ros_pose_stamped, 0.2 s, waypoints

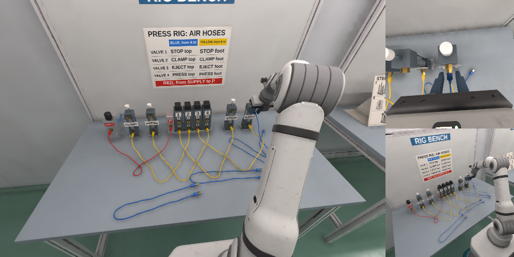R 678 -260 955, 43 0 -90, 1 -100 0, 28. Base. Head -6 40. Camera 8 141 1431, 76 -8 -64, -10 -99 0
pose: {position: {x: 0.6785, y: -0.2602, z: 0.9546}, orientation: {x: -0.975, y: -0.004, z: -0.222, w: 0.001}}
gripper: {position: 0.0277}
base: {forward: 0.0000, left: 0.0000, turn_left: 0.000}
head: {pan: -0.103, tilt: 0.697}

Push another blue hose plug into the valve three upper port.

pose: {position: {x: 0.6786, y: -0.2603, z: 0.9546}, orientation: {x: -0.975, y: -0.004, z: -0.222, w: 0.001}}
base: {forward: 0.0003, left: 0.0000, turn_left: 0.000}
head: {pan: -0.102, tilt: 0.698}
